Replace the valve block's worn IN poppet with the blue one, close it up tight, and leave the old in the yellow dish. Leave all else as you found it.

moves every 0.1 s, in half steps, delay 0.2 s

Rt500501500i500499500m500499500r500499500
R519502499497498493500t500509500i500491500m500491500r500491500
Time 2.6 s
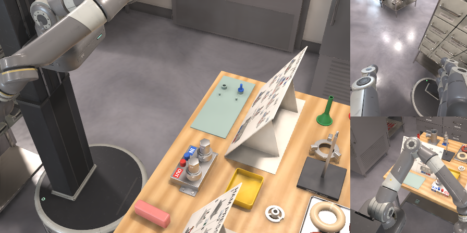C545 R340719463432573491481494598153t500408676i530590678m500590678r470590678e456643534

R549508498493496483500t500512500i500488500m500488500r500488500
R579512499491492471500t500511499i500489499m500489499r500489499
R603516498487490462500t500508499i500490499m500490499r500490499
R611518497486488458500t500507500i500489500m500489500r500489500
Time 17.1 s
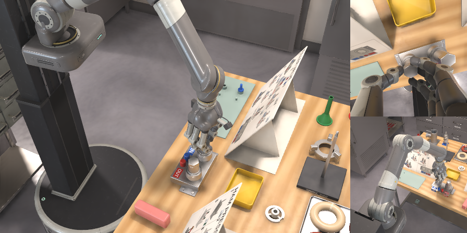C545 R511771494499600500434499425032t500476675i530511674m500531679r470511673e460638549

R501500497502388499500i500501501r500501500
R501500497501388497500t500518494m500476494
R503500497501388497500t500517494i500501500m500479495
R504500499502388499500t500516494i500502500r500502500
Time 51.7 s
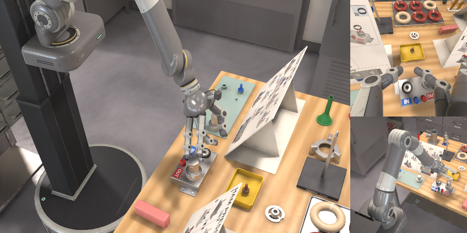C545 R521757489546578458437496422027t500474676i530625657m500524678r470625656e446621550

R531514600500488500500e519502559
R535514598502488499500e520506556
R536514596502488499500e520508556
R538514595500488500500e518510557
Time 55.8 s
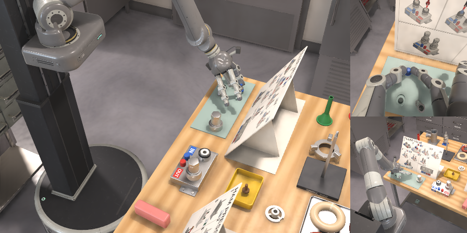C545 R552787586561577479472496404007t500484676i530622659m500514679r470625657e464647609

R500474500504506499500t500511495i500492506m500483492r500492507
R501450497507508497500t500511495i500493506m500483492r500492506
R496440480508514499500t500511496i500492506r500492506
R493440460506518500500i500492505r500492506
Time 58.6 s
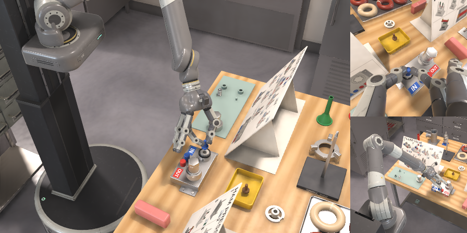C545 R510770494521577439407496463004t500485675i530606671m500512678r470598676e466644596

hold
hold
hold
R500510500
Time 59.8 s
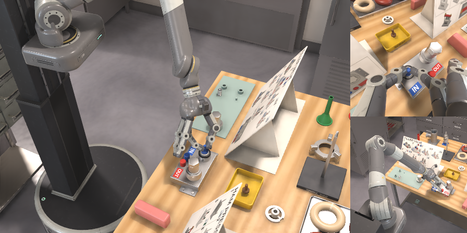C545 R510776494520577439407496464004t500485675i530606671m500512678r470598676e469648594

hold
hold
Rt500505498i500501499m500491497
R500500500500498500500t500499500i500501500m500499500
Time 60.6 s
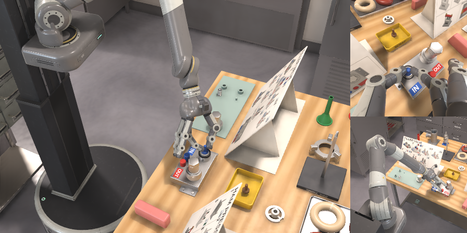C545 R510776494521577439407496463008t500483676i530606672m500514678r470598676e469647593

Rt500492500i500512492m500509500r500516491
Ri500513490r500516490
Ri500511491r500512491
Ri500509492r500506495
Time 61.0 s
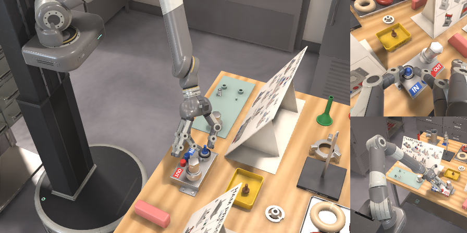C545 R510776494521577439407496463023t500476676i530614666m500522678r470608670e469647593

R500480500t500497500i500509492m500503500r500507495
R498454501499496503500i500508493
R502440516500492504500i500505496r500507495
R508438536500490504500i500505496r500505496
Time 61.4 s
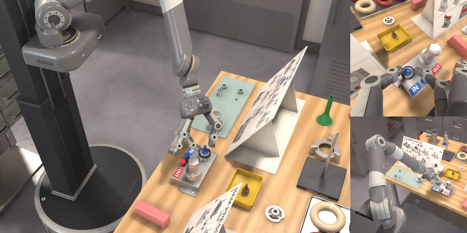C545 R511773494521577439408495462029t500473676i530619662m500525678r470613666e468646593

R516460562500488504500r500505496
R523492585501488504500r500506494
R525512596503488503500r500505495
R526516597503486501500i500502498r500504496
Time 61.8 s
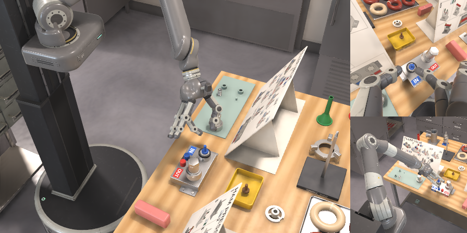C545 R513763505524577441411492454032t500472676i530623658m500526678r470620661e462639604

R526516597503486501500
R524516598503488501500
R526516597503488501500
R526516597504486500500
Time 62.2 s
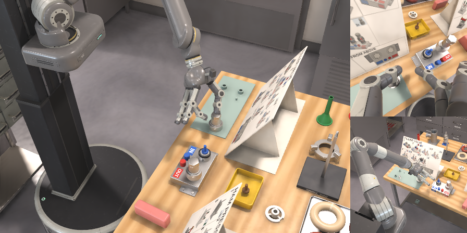C545 R518766527528579446417492445032t500472676i530623659m500526678r470620661e456641619

R525516596504486500500
R525514596502486499500r500505496
R524514598502486499500
R524514598502486499500
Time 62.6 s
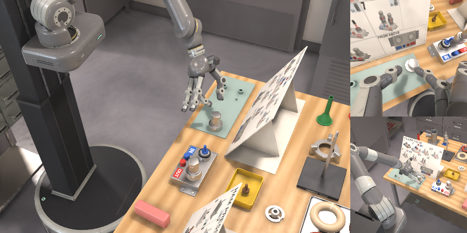C545 R523770549533580451423494437032t500471676i530623659m500526678r470620661e450646632

R525516596502486499500
R525516596502486499500
R521526584502488499500
R517540564502490499500
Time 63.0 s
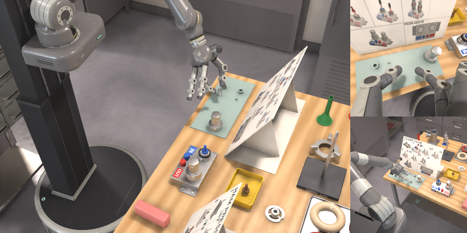C545 R528773571539581455430494429032t500471676i530623659m500526678r470625657e442652645

R511544539
R504538516
R501526504500498500500
R500516500
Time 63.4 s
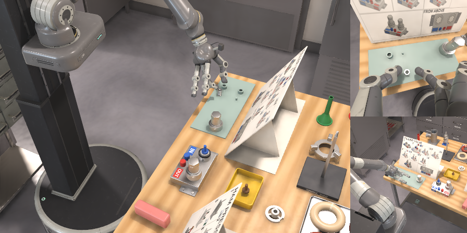C545 R531781584541581458434495425032t500471676i530623659m500526678r470625657e438660651

hold
R499502498
R499500498
hold
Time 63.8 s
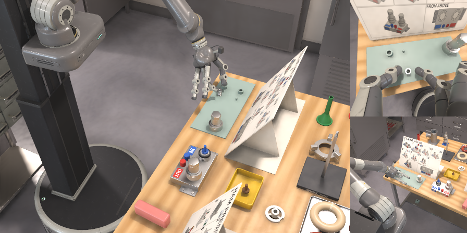C545 R531785584542581458434495425032t500471676i530623659m500526678r470625657e439662651

hold
R498512501t500501500i500502498m500498500r500499500
R497524499t500504499i500500499m500493498r500498502
R499526498t500502499i500502498m500497499r500499500
R500522500t500506499i500500499m500493498r500496504
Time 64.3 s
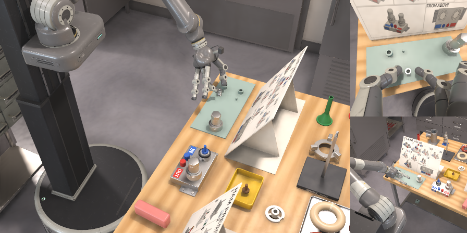C545 R531786584542581458434495425032t500471676i530623659m500526678r470625657e440663651

R498512501t500504500i500505496m500497501r500500499
R500504500t500503501r500503497
Rt500503501m500498501
Rt500504501m500496501
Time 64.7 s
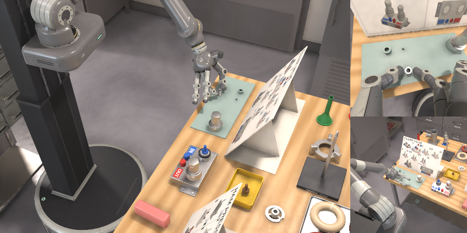C545 R531790584542581458434495425021t500476675i530619662m500520677r470620661e442666651

Rt500505500m500495500
Rt500505500m500495500
Rt500503499m500496498r500503497
Rt500506497i500498501m500489495r500500499
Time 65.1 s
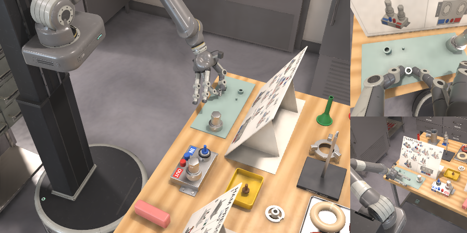C545 R531790584542581458434495425015t500479676i530623659m500518679r470621660e442666650

Rt500510495i500494505m500483492r500496503
Rt500511495i500491507m500483492r500494505
R498496501t500511496i500493505m500483493r500494504
R497474499501502497500i500495504r500496503
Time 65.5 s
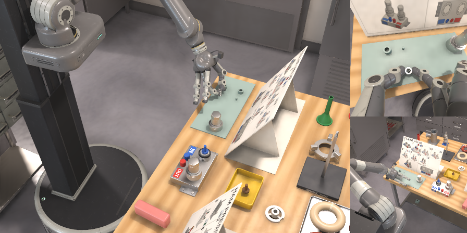C545 R531790584542581458434495425013t500481676i530618662m500516678r470617664e442666650

R499450496503504497500i500498501r500496502
R495438483504508499500r500494504
R492440464504510499500r500496503e494454485
R486452437502512499500i500496502r500494503e512450465
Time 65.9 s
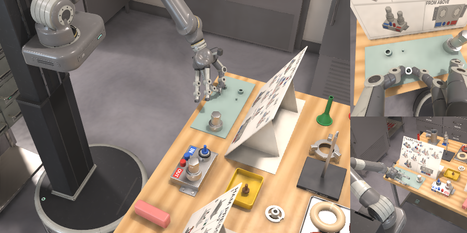C545 R530785584542581459433497426012t500481675i530608670m500516677r470611668e440661650

R478466412501514502500i500494504r500497501
R476474402501514502500i500493504r500499500
R476476402501514502500i500495503r500496502
R474476403499514503500i500498501r500494503
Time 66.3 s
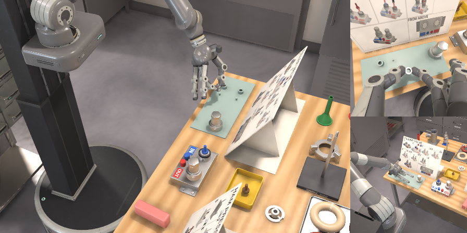C545 R527774570539581456427498432012t500481675i530606671m500516677r470603673e442650643

R476476402499514503500i500498501
R476476402500514500500
R474478403500514500500r500496501
R474476403498514501500
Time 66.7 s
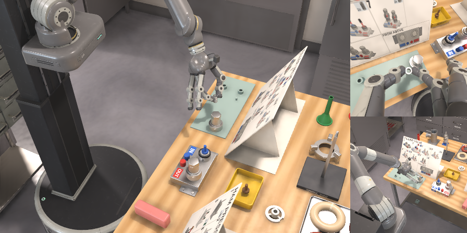C545 R523769548533582453420497440012t500481675i530601674m500516677r470599675e449643631

R474476403499514503500
R477476404499514503500
R476476402498514501500
R476478402497514499500
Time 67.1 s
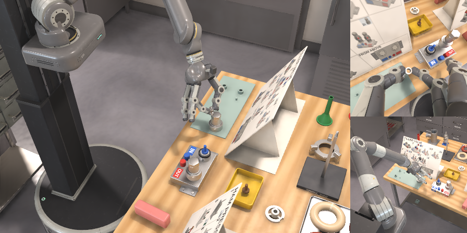C545 R517763526527582449414496449012t500481675i530600674m500516677r470595676e455639618

R475480404497514499500
R478496416498512501500
R483516431498510501500
R491528461
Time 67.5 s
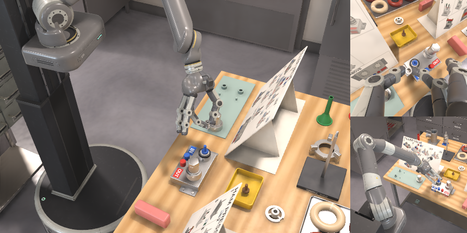C545 R513759504521581445409496459012t500481675i530600674m500516677r470595676e460638606

R497530486
R498522501
R499512503
R500504500
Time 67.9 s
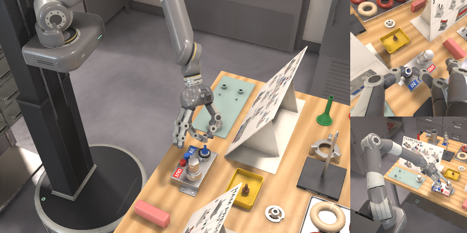C545 R511764494518581444407495463012t500481675i530600674m500516677r470595676e464641598

hold
R500500500
hold
hold
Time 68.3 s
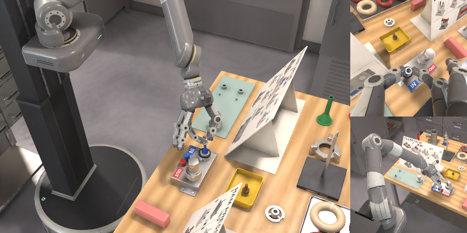C545 R510765494518581444407495463012t500481675i530600674m500516677r470595676e465642597

R499508498
R499518498
R502524499
R502522499
R500522500
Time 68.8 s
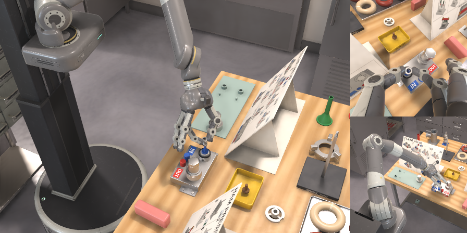C545 R510767494518581444407495463012t500481675i530600674m500516677r470595676e466643596

R498522501
R500518500
R500516500
R500510500
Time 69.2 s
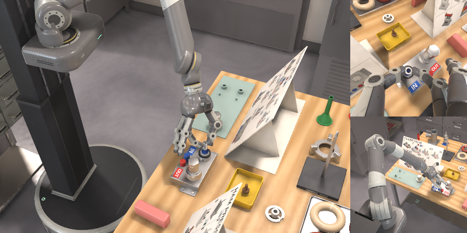C545 R511773494518581444407495463012t500481675i530600674m500516677r470595676e467645593

R500506500
hold
hold
hold
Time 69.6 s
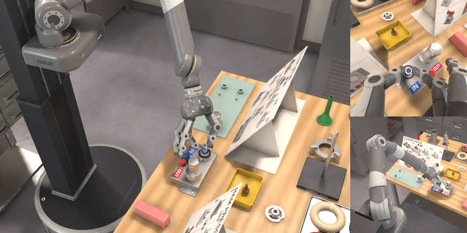C545 R511775494518581444407495463012t500481675i530600674m500516677r470595676e468646592

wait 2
Rt500505498m500491497
Rt500501500m500499500
Rt500498500m500501500
R500496500t500497500m500503500
R500472500t500496500m500503500
R500446500t500494500i500507496m500506500r500509496
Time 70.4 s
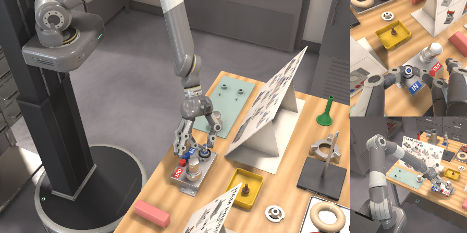C545 R511775494518581444407495463014t500480676i530600674m500517678r470595676e468646592

R500442500i500514491r500516492
R500454500i500515490m500504500r500521488
R499474498500502500500i500514490r500519488
Ri500513490m500501500r500514489
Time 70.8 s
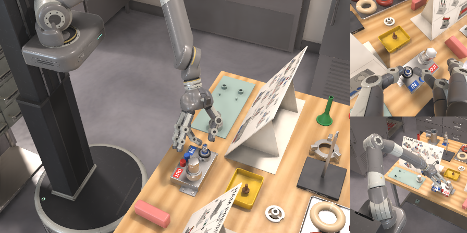C545 R511766494519581444407495462025t500475676i530605671m500522678r470602673e465642596

Rm500501500r500509493
Ri500506495r500505495
Rm500501500
Rt500490504i500497503m500510503r500495504
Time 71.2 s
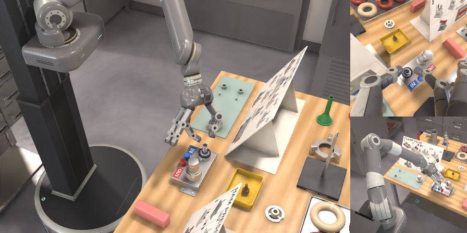C545 R510763494518581444407496463028t500473676i530622660m500524678r470621660e464641598

Rt500469507i500486510m500529505r500488508
Rt500447504i500474517m500551503r500479513
Rt500443497i500475515m500551499r500481511
Rt500461495i500479511m500536496
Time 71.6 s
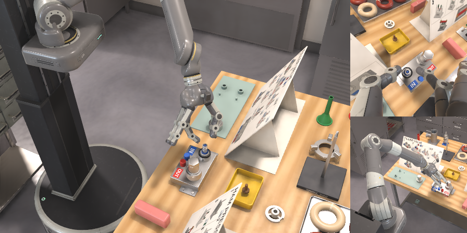C545 R511763494518581444407495463046t500465679i530620661m500534681r470615665e464641599

Rt500479495m500521495r500498500
Rt500488496
Rt500493497
R500496500501498502500t500501498i500495500m500498499r500496498
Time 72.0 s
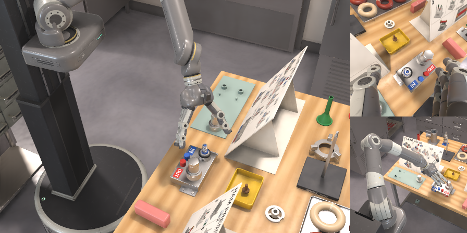C545 R511763494518581444407495463149t500413678i530593677m500585680r470591680e464641599

R502472506500486511500t500511499i500488500m500489499r500489497
R507450519500472522500i500488500r500488498
R518464551509456533500t500510499i500489499m500490499
R529488579517444543500t500508500i500489500m500489500r500491499
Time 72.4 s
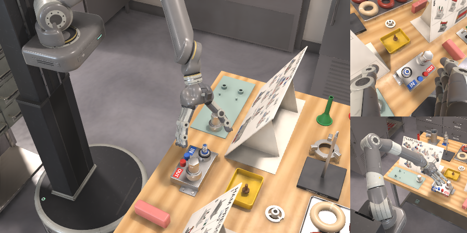C545 R511760494518581445409492459150t500412677i530585678m500585679r470584681e463640599

R535508589522438545500t500507500i500488500m500488500r500489500
R536520596527436541500t500507500i500487500m500487500r500489500
R537522597530434538500t500507500i500488500m500488500r500489500
R535524594532436532500t500507500i500488500m500488500r500489500
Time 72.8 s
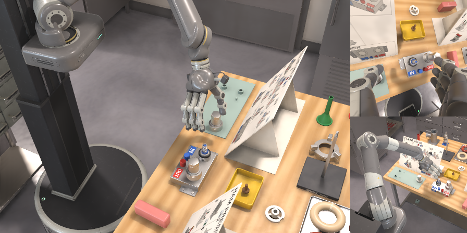C545 R516756510512590459438475425124t500423676i530571678m500571678r470572678e459634601

R530536581529444525500t500508499i500488500m500488500r500489499
R525548563524456516500t500509499i500488500m500488500r500489499
R515548537514474507500t500510500i500488500m500488500r500488500
R506538515507492502500t500510500i500488500m500488500r500487500
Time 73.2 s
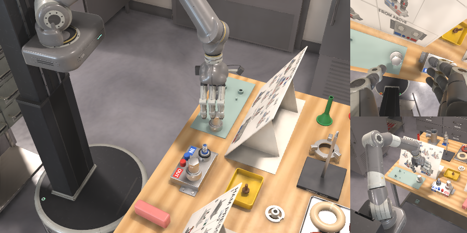C545 R522763531502598482486482403102t500431676i530556678m500557678r470559678e460633592

R500526504t500511500i500488500m500488500r500488500
R500514500502500499500t500511500i500490500m500489500r500488500
R500506500t500510500i500495500m500495500r500495500
Rt500512500i500496500m500496500r500495500
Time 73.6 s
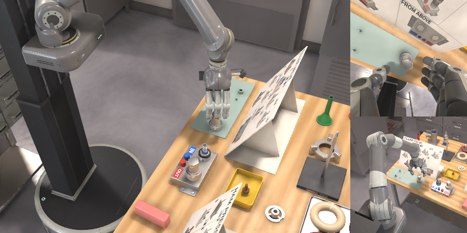C545 R524771536500599488498488401078t500442676i530542678m500543678r470545678e464637588

Rt500512500i500498500r500496500
R500500500t500512500
Rt500503500i500497500m500497500
Rt500510498i500493499m500493499r500493499
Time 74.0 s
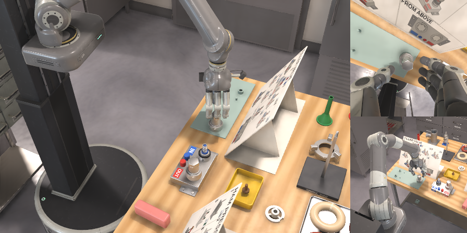C545 R524772536500599489498489401059t500454676i530536678m500536678r470538678e464638588

Rt500503499i500499500m500499500r500499500
Rt500512498i500496499m500496499r500495499
R500504500t500502501i500501501m500501501r500501501
R499518503500502500500t500501500i500499500m500499500r500499500
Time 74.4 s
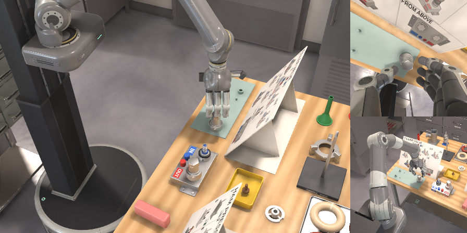C545 R524772536500599489498489401046t500463675i530532678m500532678r470532677e464638587

R499532503500504500500t500498501i500502501m500501501r500501501
R501536502i500501500m500501500
R500534500t500503500i500496500m500496500r500496500
R498520501t500511500i500488500m500488500r500488500
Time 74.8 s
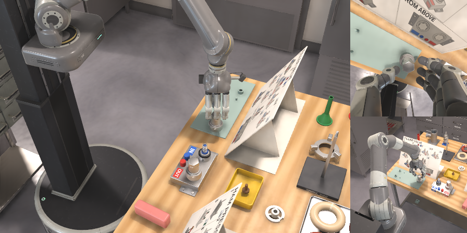C545 R524776537500599489497489401044t500465675i530532678m500532678r470532678e466640587

Rt500511500i500488500m500488500r500488500
Rt500511500i500495500m500501500r500494500
Rt500499500i500495500r500495500
Rt500509497i500496499m500491497r500497499
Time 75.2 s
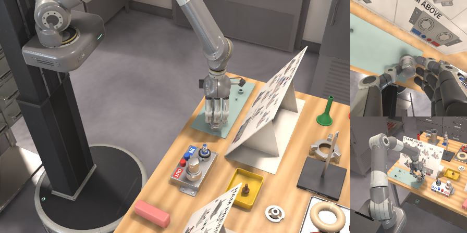C545 R524780537500599489497488401034t500470676i530524678m500528679r470524678e467643587

Rt500517493i500491497m500482496r500492497
Rt500526489i500488495m500479494r500489495
hold
Ri500493498m500476493r500493498
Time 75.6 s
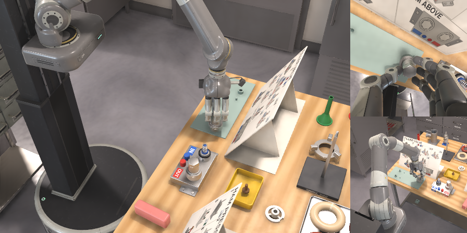C545 R524780537500599489497489401033t500473676i530518677m500529679r470519677e467643587

Rt500520492m500473492
R499496498500494500500m500471492
R499474498501468504500
R499450496501438508500
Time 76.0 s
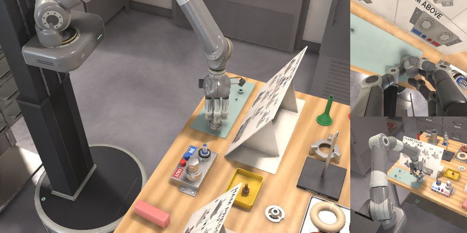C545 R524780537500599488497488401032t500478674i530508674m500533680r470509674e467643587

R496440484502416510500t500518493i500499500m500469491r500499500
R492442475504402511500
R492454464507398512500t500517494m500470491
R490464459507400512500t500516494i500501500
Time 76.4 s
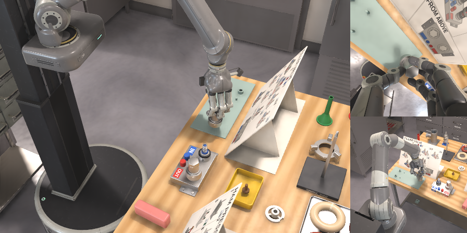C545 R523772535499599489539490408032t500479674i530508674m500534680r470508674e463635582

R487472458508402510500t500515495m500472492r500501501
R487474458510404509500t500514495i500503501m500475493r500502501
R487476458509404507500t500513496r500503501
R487478458509406505500t500512496i500503501m500477493
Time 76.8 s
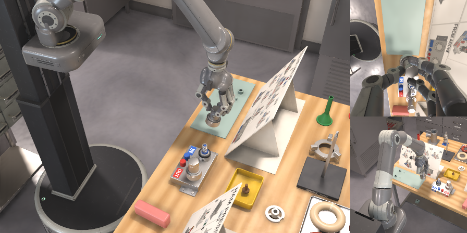C545 R521764527498600493593499463032t500478675i530508674m500533680r470508674e457628566

R487476458509408505500m500475493r500502501
R487476458509408505500t500512496m500476493
R487478458508410503500r500501501
R488480459510410503500t500512496
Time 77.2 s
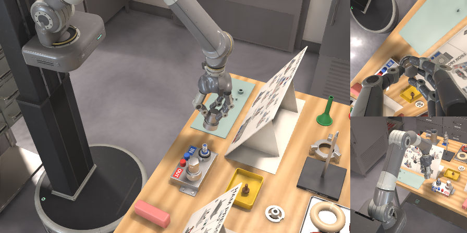C545 R519759517497600497594504535032t500477675i530510675m500532680r470510675e452626551

R489478461510412503500i500501501m500477493r500501500
R488478459509412501500
R488478459510412498500t500511496m500478493
R488478459512412497500r500501500
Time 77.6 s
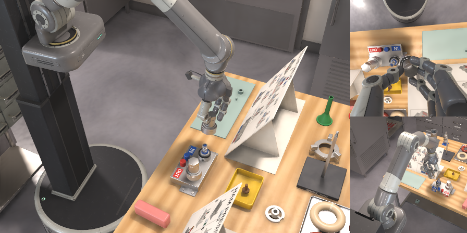C545 R516754508495600501549502587032t500476676i530511675m500532680r470512676e447627539

R489480461510412498500
R487488462510410498500e464526432
R488498459512408497500e452546407
R489508461511426496500t500513496r500499500e460548421
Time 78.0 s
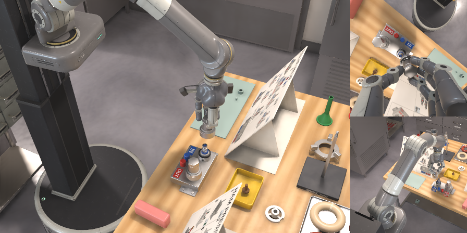C545 R514750499494600505483494598033t500476676i530512676m500531680r470512675e441629528

R494522479507460497500t500514495i500499499m500477493e483534457
R499524496502484499500
R503516501499494498500
R499506498499498498500
